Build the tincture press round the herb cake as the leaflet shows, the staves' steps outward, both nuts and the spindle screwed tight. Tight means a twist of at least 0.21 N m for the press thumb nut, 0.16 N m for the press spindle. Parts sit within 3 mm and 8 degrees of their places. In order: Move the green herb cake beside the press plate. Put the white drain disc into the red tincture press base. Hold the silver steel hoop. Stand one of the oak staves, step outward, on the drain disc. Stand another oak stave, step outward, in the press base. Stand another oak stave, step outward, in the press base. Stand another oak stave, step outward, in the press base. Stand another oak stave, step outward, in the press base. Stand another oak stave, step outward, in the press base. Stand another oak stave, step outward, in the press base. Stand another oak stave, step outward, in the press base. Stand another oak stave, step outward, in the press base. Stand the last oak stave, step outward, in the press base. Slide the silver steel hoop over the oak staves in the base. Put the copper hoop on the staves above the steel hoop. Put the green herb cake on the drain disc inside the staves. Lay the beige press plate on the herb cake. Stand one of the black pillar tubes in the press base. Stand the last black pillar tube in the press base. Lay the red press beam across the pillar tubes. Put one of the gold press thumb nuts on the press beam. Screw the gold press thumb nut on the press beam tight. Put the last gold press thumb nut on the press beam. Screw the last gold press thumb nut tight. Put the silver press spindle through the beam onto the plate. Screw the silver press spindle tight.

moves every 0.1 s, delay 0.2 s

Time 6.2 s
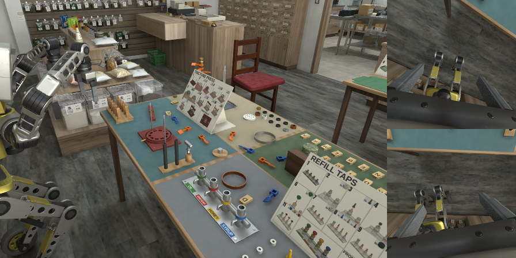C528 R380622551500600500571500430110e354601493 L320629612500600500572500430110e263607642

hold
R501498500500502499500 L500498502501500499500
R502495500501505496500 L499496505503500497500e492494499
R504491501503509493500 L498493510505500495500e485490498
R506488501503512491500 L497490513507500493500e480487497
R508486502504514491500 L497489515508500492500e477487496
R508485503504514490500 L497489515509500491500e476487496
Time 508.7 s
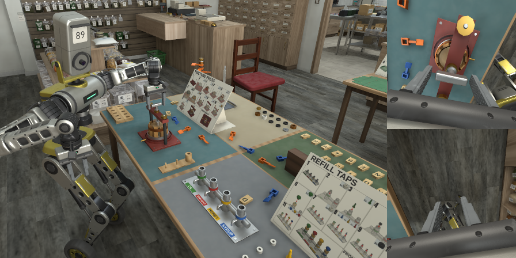C528 R396660455500600500418500443038e327626449 L450654596500600500417500444078e440616665

L500500500500452500500e497494502
L500500501500447500500
L500499501500446500500
L500499500500446500500
L500500500500446500500e498493502
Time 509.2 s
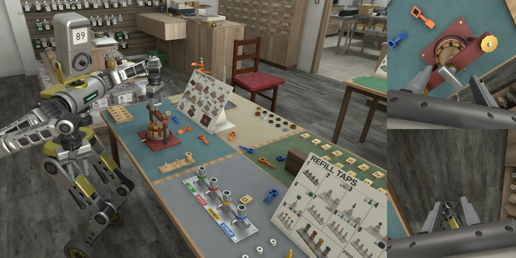C528 R396660455500600500418500443038e327627449 L450654596500600500473500404078e439614665

L500501500500447500500
L500501500500447500500
L500501500500446500500
L500499500500446500500e497492501
L500499499500447500500
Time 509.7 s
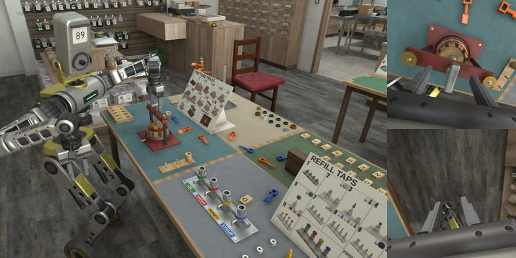C528 R396660455500600500418500443038e327627449 L450654596500600500565500424078e438611666

L500500499500447499500
L500501500500446500500
L500500501500446500500e497492501
L500499500500446500500
L499500500500447500500
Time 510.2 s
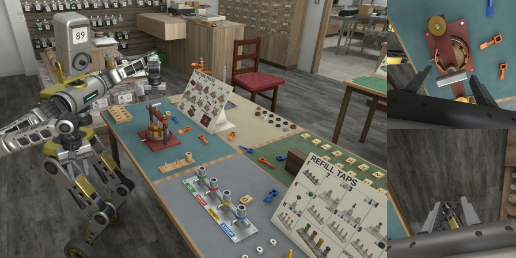C528 R396660455500600500418500443038e327627449 L450654595500600500599500512078e437608666

L500500500500447500500
L500500500500446500500e496492500
L500500500500446499500
L500500500500447500500
L500500500500447500500
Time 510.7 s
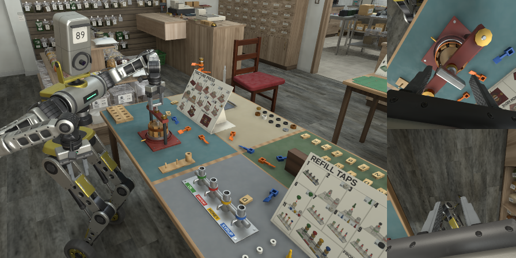C528 R396660455500600500418500443038e327627449 L450654596500600500545500589078e435604666

L500499500500448500500
L500500500500458500500e497492499
L500500500500471500500
L500500500500485500500
hold
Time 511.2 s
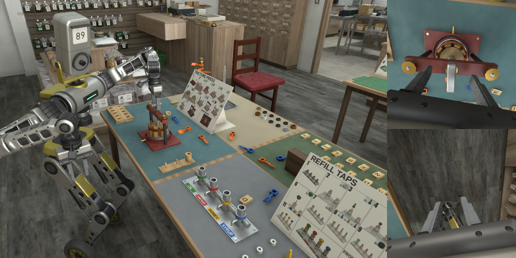C528 R396660455500600500418500443038e327627449 L450654596500600500457500590078e434601666

hold
L500500500500500500495
hold
L500500500500500500495
hold
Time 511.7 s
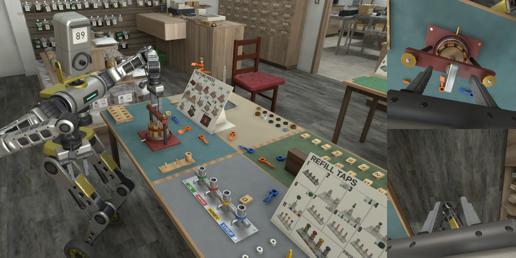C528 R396660455500600500418500443038e327627449 L450654596500600500445500583072e434600666

L500500500500501500495
hold
L500500500500500500495
hold
L500500500500500500495
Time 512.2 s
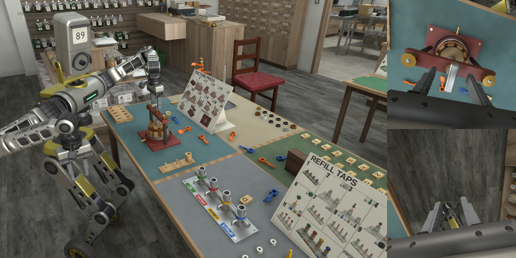C528 R396660455500600500418500443038e327627449 L450654596500600500445500584062e434600666

hold
L500500500500500500495
hold
L500500500500500500495
hold
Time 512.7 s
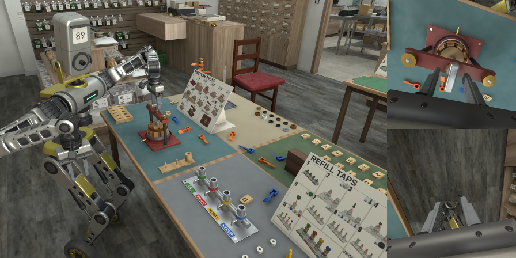C528 R396660455500600500418500443038e327627449 L450654596500600500445500584047e434600666

L500500500500500500495
hold
L500500500500500500495
hold
L500500500500500500495
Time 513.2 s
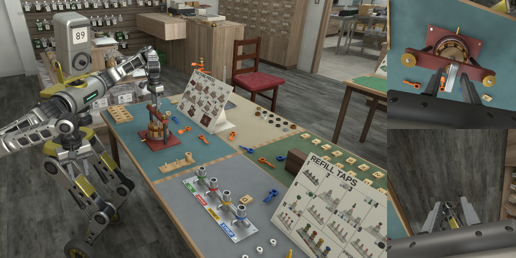C528 R396660455500600500418500443038e327627449 L450654596500600500445500584037e434600666

hold
L500500500500500500495
hold
L500500500500500500495
hold
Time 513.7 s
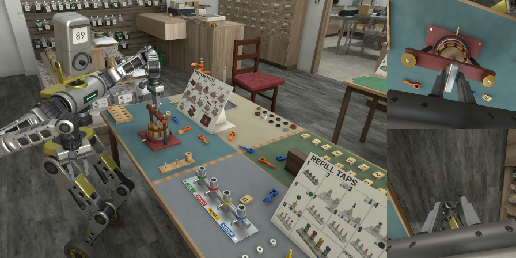C528 R396660455500600500418500443038e327627449 L450654596500600500445500584023e434600666

L500500500500500500495
hold
L500500500500500500495
hold
L500500500500502500500
L500500500500512500500
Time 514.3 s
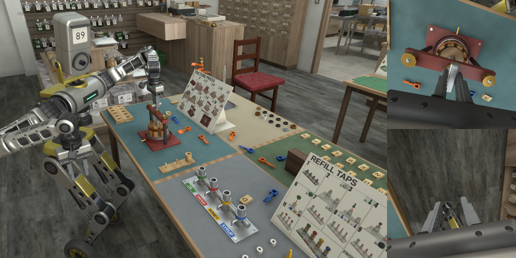C528 R396660455500600500418500443038e327627449 L450654596500600500445500584016e434600666

L501500500500524500500
L501500500500538500500
L500500500500548500500
L500500500500553500500e502505500
L500500500500554500500
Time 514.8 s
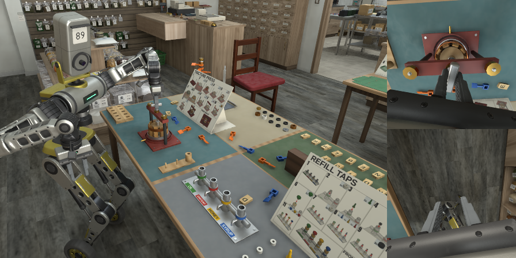C528 R396660455500600500418500443038e327627449 L450654596500600500484500599016e434602666

L500500500500553500500
L500500500500553500500
L501500500500554500500e502505499
L501500500500554500500
L501500500500554500500
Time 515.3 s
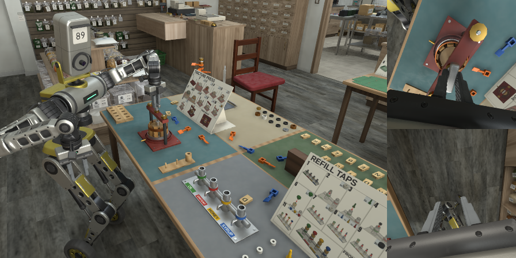C528 R396660455500600500418500443038e327627449 L450654596500600500573500568016e436606666

L501500500500553500500
L501500500500553500500e502504500
L501500500500554500500
L501500500500554500500
L501500500500554500500
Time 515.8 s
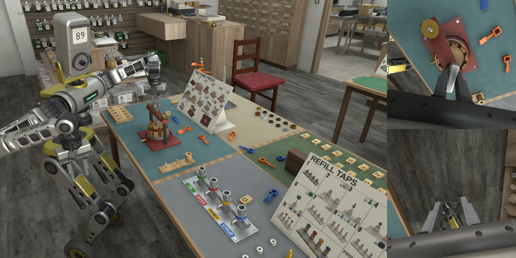C528 R396660455500600500418500443038e327627449 L450654596500600500597500477016e437609666

L501500500500553500500e501504500
L500500500500553500500
L500500500500554500500
L500500500500554500500
L500500500500554500500e501503499
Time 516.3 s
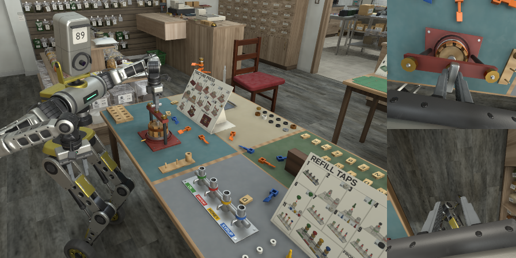C528 R396660455500600500418500443038e327627449 L450654596500600500535500406016e438612666

L501500499500554500500
L501499499500554500500
L501499499500551500500
L501499499500541500500
L501500499500529500500
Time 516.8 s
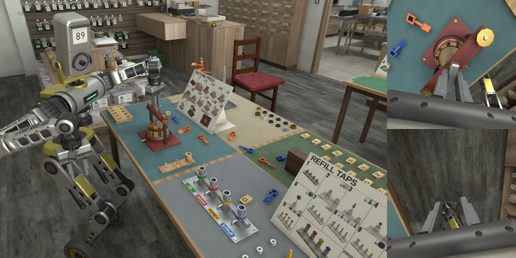C528 R396660455500600500418500443038e327627449 L450654596500600500442500419016e439615665

L501499499500516500500e500498499
hold
hold
hold
L501499499500500500540
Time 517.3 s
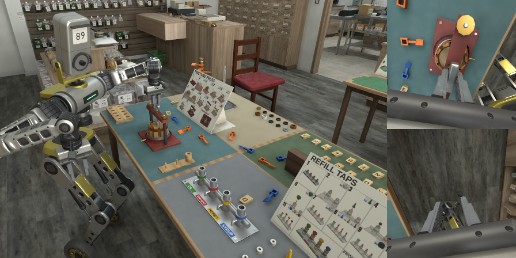C528 R396660455500600500418500443038e327627449 L450654596500600500416500445016e439616665

L501499499500500500540
L500500499500499500540
L499500500500499500522
hold
L500500500
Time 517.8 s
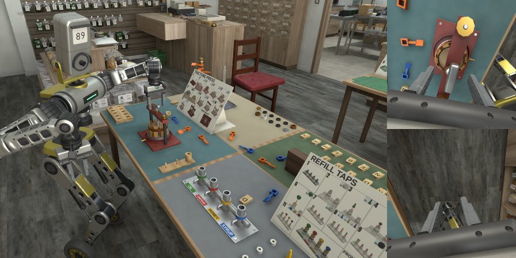C528 R396660455500600500418500443038e327627449 L450654595500600500416500445078e440616665

L500500500500494500500
L500501500500482500500
L499501500500468500500
L500500501500456500500
L500499501500449500500e498493501
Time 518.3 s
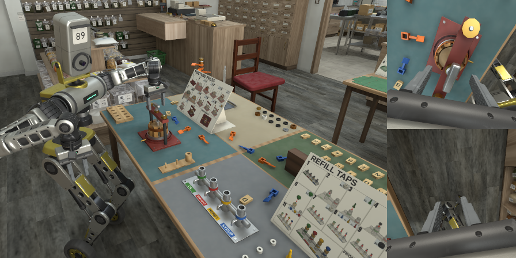C528 R396660455500600500418500443038e327627449 L450654595500600500427500431078e439616665

L500500500500447500500
L500500499500447500500
L500500500500447500500
L501500500500446500500e497493501
L500500500500446500500
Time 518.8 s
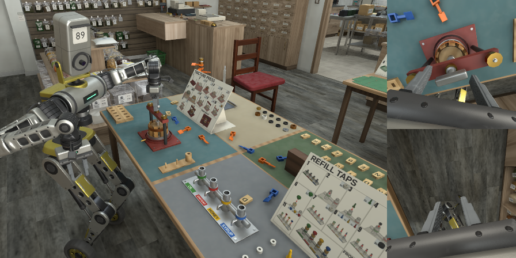C528 R396660455500600500418500443038e327627449 L450654595500600500512500401078e439613665

L500500500500446500500
L500500500500447500500
L500501500500447500500e498493501
L500500500500446500500
L500500500500446499500
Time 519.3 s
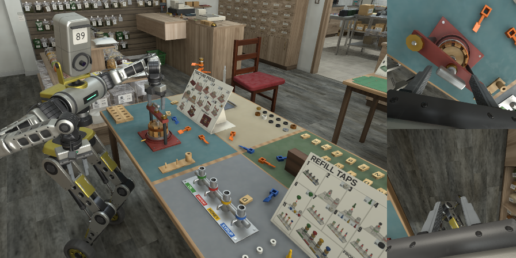C528 R396660455500600500418500443038e327627449 L450654595500600500589501455078e438611665

L500501500500446499500
L500500500500453500500e497493501
L499500500500465500500
L499500500500478500500
hold
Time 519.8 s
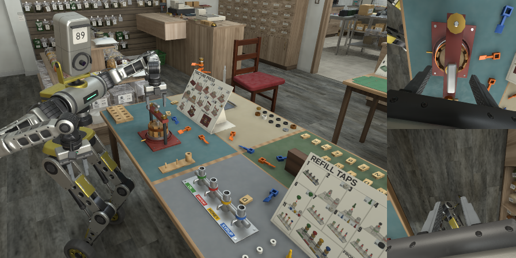C528 R396660455500600500418500443038e327627449 L450654596500600500590500543078e437607666

L500500500500498500500
hold
L500500500500500500460
L500500500500500500460
L500500500500500500460
L500500500500500500460
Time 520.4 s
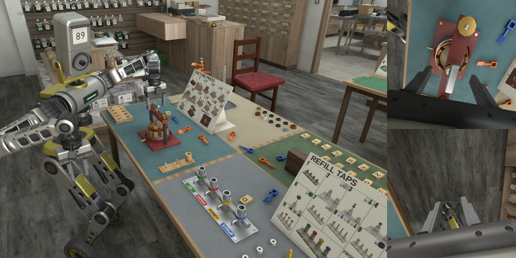C528 R396660455500600500418500443038e327627449 L450654595500600500583500555070e436606666

hold
hold
L500500499500506500500
L500500500500517500500
L500500500500530500500
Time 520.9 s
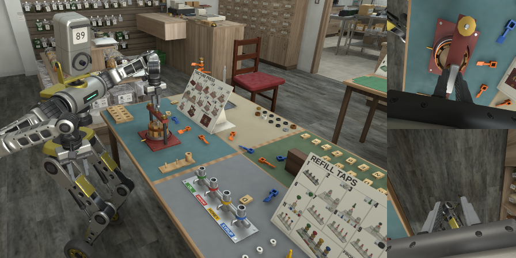C528 R396660455500600500418500443038e327627449 L450654596500600500583500555015e436606666

L500500500500541500500
L500500500500542500500
L500500500500533500500e501501500
L500500500500521500500
L500500500500510500500
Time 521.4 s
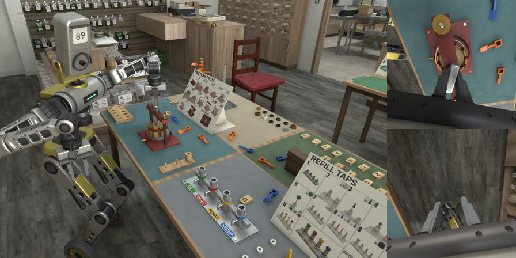C528 R396660455500600500418500443038e327627449 L450654596500600500600500504015e437609666

hold
hold
L500499500500506500500
L500499500500511500500
L500499500500509500500
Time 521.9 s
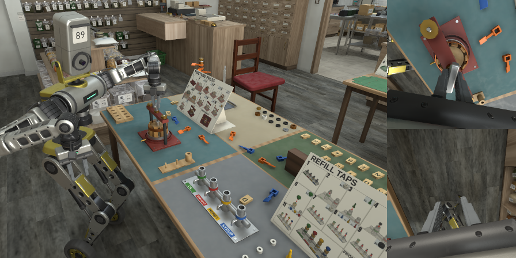C528 R396660455500600500418500443038e327626449 L450654596500600500599500485015e437609666

hold
L500499500500503500500
hold
hold
hold
hold
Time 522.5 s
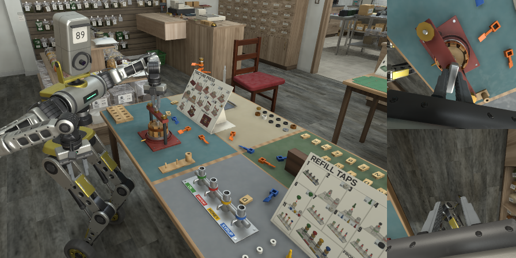C528 R396660455500600500418500443038e327626449 L450654596500600500597500477016e437609666

hold
L500498500
hold
hold
L500498500500502500529
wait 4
L500501500
hold
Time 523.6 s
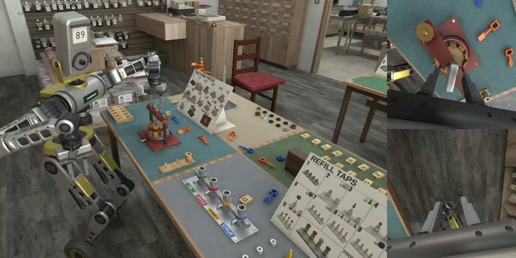C528 R396660455500600500418500443038e327626449 L450654596500600500597500475045e437609666

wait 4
L500501500
hold
hold
hold
R500500500500500500510 L500494500500500500510
R500500500500500500520 L500487500500500500528
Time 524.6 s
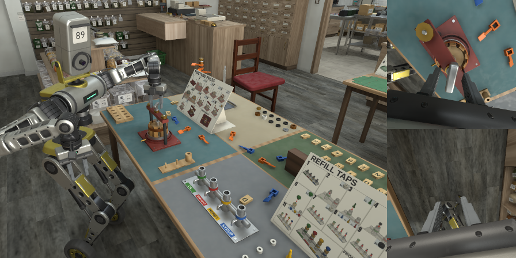C528 R396660455500600500418500443038e327626449 L450654595500600500597500475045e437609666

L500481499
R500500500500500500510 L499478497500500500525
L496475487
R500500500500500500511 L492474475500500500504
L487479463e507480466
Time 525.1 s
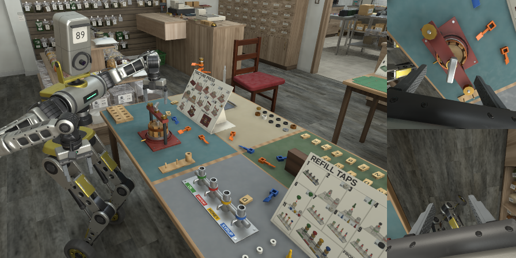C528 R396660455500600500418500443068e327626449 L450646595500600500597500475098e437607665

R500500500500500500510 L483486457500500500503
L481492453
R500500500500500500510 L480494452500500500503
L480495453e501486455
R500500500500500500511 L481495455499500500500
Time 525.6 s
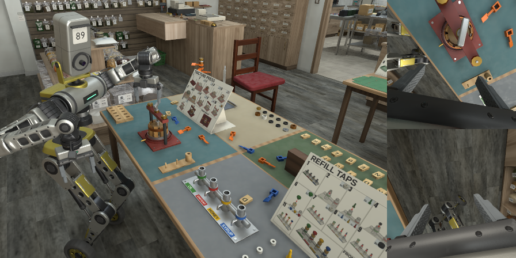C528 R396660455500600499418500443099e327627449 L442637573500600501597500475108e441598646

R500500500 L485496465
L490498476
L496499488
L499500496
hold
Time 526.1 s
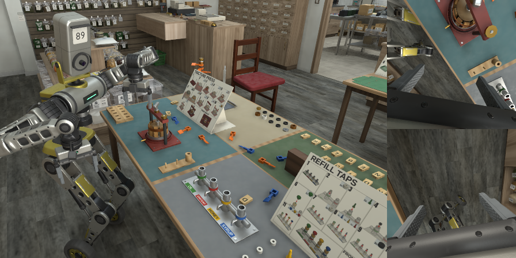C528 R396660455500600499418500443110e327627449 L434635555500600500597500475108e441592626

hold
L500500500
hold
hold
hold
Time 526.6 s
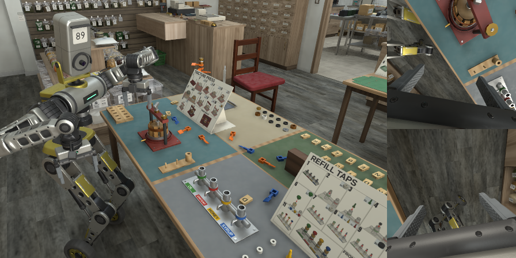C528 R396660455500600499418500443110e327627449 L434635555500600500597500475108e441592625

hold
hold
hold
hold
hold
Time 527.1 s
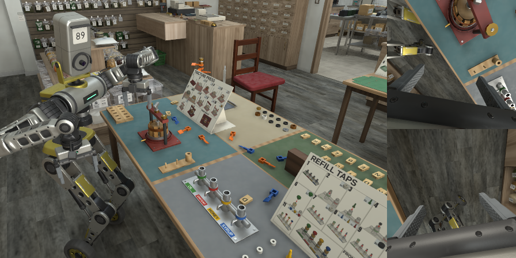C528 R396660455500600499418500443110e327627449 L434635555500600500597500475108e441592625

done
